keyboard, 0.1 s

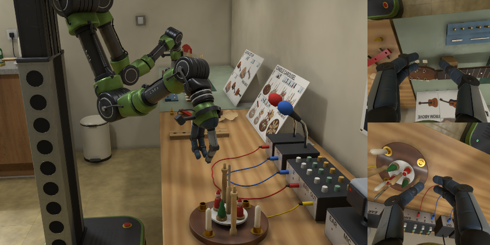R 50 409 949, -1 100 2, -47 -2 88, 17, tips 0 -18 146, 12 17 147, -12 17 147. L -51 403 2079, 0 100 0, 11 0 99, 40, tips 0 29 146, 12 -28 147, -12 -28 147. Base. Camera 576, -1 31 95, 100 2 0

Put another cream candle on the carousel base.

R> a1 w23 q1 x1
